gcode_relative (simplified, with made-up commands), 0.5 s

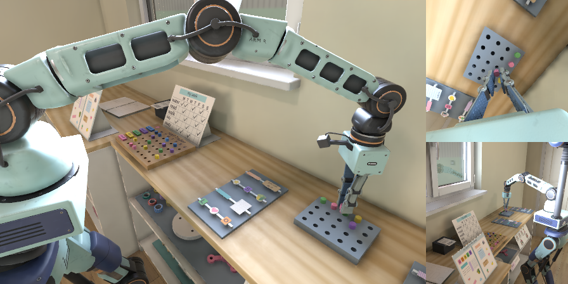R 687 -171 842, 1 1 -100, 46 89 1, 14. Base. Camera 204 -481 1281, 33 82 -48, 92 -38 -2

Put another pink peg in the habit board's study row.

G91 G1 X-9.2 Y11.3 Z2.0 A0.0 B0.0 C1.8 S7.7
